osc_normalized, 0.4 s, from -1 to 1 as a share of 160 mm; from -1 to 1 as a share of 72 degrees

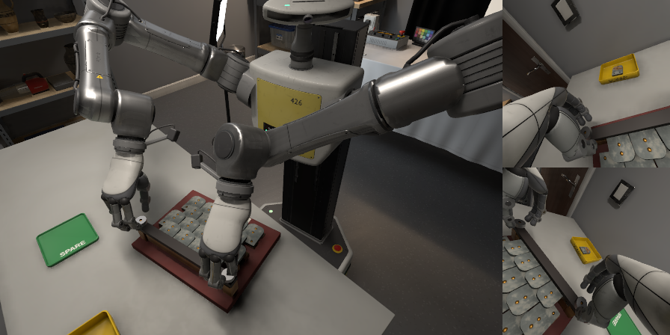R 608 -70 101, 0 -1 -100, 91 41 -1, 34, tips 14 26 134, 25 75 136, 7 76 135, -11 43 71. L 582 160 97, -1 -2 -100, -91 -40 1, 35, tips 14 -25 134, 25 -76 135, 7 -76 135, -11 -44 71. Base. Camera 772 408 589, -58 -50 -64, -63 78 -4

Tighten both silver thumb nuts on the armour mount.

[-0.005, -0.051, -0.004, -0.005, 0.001, 0.162, 0.34, 0.000, 0.000, 0.000, 0.000, 0.000, 0.000, 0.000, 0.000, 0.000, 0.000, 0.000, 0.000, -0.006, 0.068, 0.000, 0.002, 0.009, 0.158, 0.34, 0.000, 0.000, 0.000, 0.000, 0.000, 0.000, 0.000, 0.000, 0.000, 0.000, 0.000, 0.000, 0.000, 0.000, 0.000]
